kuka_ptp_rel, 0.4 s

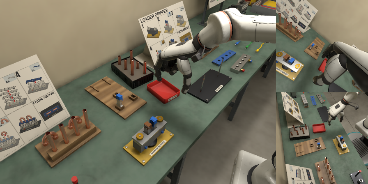R joints 20 -19 125 -5 45 -23, 501 -117 215, 0 0 -100, 98 -21 0, 63, tips 22 6 177, 22 119 178, 9 62 105, -14 57 94, -31 55 84. Torso joints 430. Base. Camera 314 508 724, 35 -67 -66, -88 -47 1

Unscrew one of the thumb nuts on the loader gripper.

PTP_REL {A1 -14.99, A2 -1.57, A3 7.14, A4 -25.36, A5 -3.20, A6 42.89}
GRIP(38.7)
SET_thumb({thumb_x 0.0, thumb_y 14.2, thumb_z 0.0})
SET_index({index_x 0.0, index_y -8.9, index_z 0.1})
SET_base({forward -0.1, left 0.0, turn_left -0.04})
